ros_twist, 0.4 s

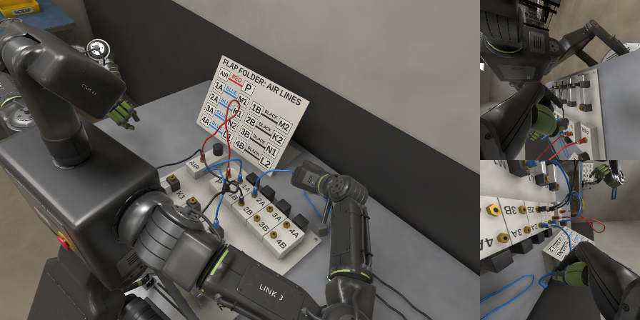R 478 -294 156, 66 10 -74, -15 99 1, 0, tips 15 39 126, 16 55 127, 7 45 63, -10 43 56, -22 42 51. L 292 236 212, 31 -53 -79, 86 50 0, 13, tips 15 -27 124, 15 -67 125, 6 -44 74, -10 -41 66, -21 -39 60. Base. Camera -120 -462 826, 58 40 -71, 61 -79 6

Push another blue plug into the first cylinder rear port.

right_twist: {linear: {x: -0.001, y: 0.016, z: 0.006}, angular: {x: -0.01, y: 0.08, z: -0.61}}
right_gripper: {position: 0.000}
right_thumb: {thumb_x: 0.000, thumb_y: 0.000, thumb_z: 0.000}
right_index: {index_x: 0.000, index_y: 0.000, index_z: 0.000}
right_middle: {middle_x: 0.000, middle_y: 0.000, middle_z: 0.000}
right_ring: {ring_x: 0.000, ring_y: 0.000, ring_z: 0.000}
right_little: {little_x: 0.000, little_y: 0.000, little_z: 0.000}
left_twist: {linear: {x: 0.000, y: 0.000, z: 0.000}, angular: {x: 0.00, y: 0.00, z: 0.00}}
left_gripper: {position: 0.013}
left_thumb: {thumb_x: 0.000, thumb_y: 0.000, thumb_z: 0.000}
left_index: {index_x: 0.000, index_y: 0.000, index_z: 0.000}
left_middle: {middle_x: 0.000, middle_y: 0.000, middle_z: 0.000}
left_ring: {ring_x: 0.000, ring_y: 0.000, ring_z: 0.000}
left_little: {little_x: 0.000, little_y: 0.000, little_z: 0.000}
cmd_vel: {linear: {x: 0.000, y: 0.000}, angular: {z: 0.000}}
